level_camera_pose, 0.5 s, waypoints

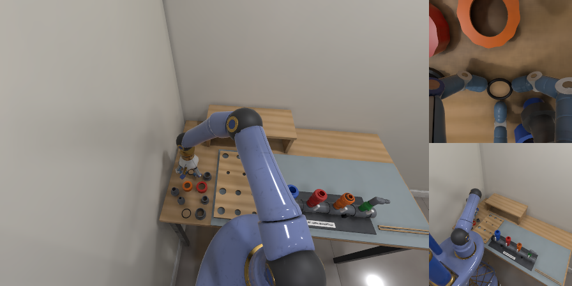R -120 842 472, -1 100 1, -74 -1 67, 36, tips 0 -27 132, 22 12 132, -21 12 132. Base. Camera 842, 0 79 62, 100 0 0
R470710368499600501426499567036t500500500i500500500m500500500 B500500500

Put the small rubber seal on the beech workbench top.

R470705368499600501426499567039t500499500i502501500m498502500
